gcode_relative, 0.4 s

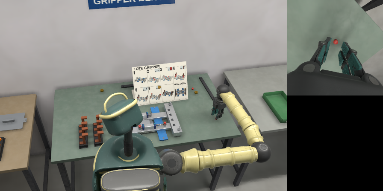R 568 -671 56, 0 -1 -100, -91 -41 0, 34. Base. Camera -804 12 1568, 73 -8 -68, -9 -100 2

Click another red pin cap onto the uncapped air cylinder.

G91 G1 X-1.0 Y3.5 Z-3.4
